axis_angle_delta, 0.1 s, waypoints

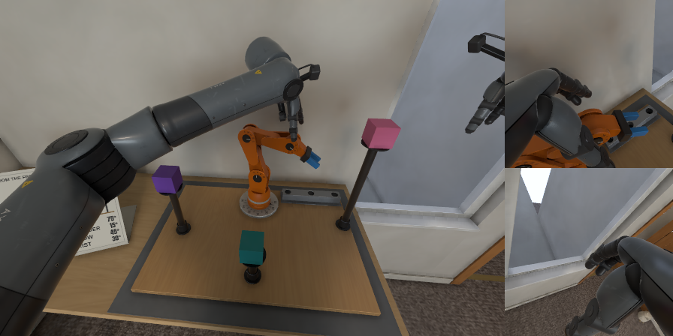R 597 -524 423, 7 4 -100, 58 -81 0, 80, tips 16 -2 124, 28 94 125, 6 95 125, -13 40 67. L 678 -115 366, -7 -27 -96, -97 24 0, 93, tips 17 8 123, 29 -102 125, 6 -102 125, -13 -40 67. Base. Head 1 36. Camera 138 1 620, 81 1 -59, 1 -100 0

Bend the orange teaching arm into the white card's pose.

right position: 0.0 0.1 -0.1; rotation: 0.82 -0.56 0.12 0.8; gripper: 8.0; thumb: 0.0 0.0 0.0; index: 0.0 0.0 0.0; middle: 0.0 0.0 0.0; ring: 0.0 0.0 -0.1
left position: 2.4 0.5 -0.2; rotation: 0.87 -0.28 -0.42 9.2; gripper: 9.3; thumb: 0.0 0.0 0.1; index: 0.0 0.0 0.0; middle: 0.0 0.0 0.0; ring: 0.0 0.0 0.0
base: 0.0 0.0 0.0
head: 1.0 -0.3
